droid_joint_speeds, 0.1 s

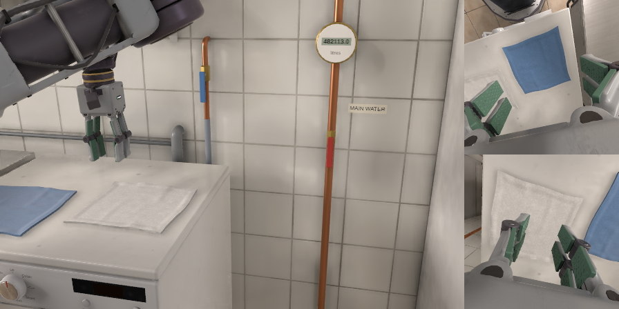R joints 114 35 -120 88 109 -78 47, 622 -187 998, -1 -5 -100, 2 100 -5, 49. L joints 105 36 -89 99 103 -98 64, 540 94 1114, 0 0 -100, 0 100 0, 112. Torso joints 337. Camera -246 -675 1321, 92 22 -33, 23 -97 -1

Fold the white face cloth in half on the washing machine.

[-0.31, -0.65, 0.09, -0.64, 0.05, -0.04, 0.05, 0.60, -0.01, 0.01, 0.00, 0.01, 0.00, 0.01, 0.00, 0.00, 0.004]
